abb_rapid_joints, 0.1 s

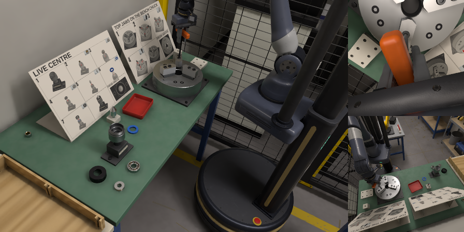R joints -21 36 75 0 69 -147, 523 177 225, 0 0 -100, 21 98 0, 20. Torso joints 529. Base. Camera -291 1123 863, 47 -57 -67, -70 -71 11
MoveAbsJ [-20.9,36.1,74.6,0.0,69.2,-147.0], vmax, fine, tool0;
g_MoveTo 19.5;
Set_torso [528.6];
Set_base [0.0,0.0,0.0];

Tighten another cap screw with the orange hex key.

MoveAbsJ [-20.8,36.5,74.8,-0.1,68.7,-145.2], vmax, fine, tool0;
g_MoveTo 0.1;
Set_base [0.1,-0.2,0.0];
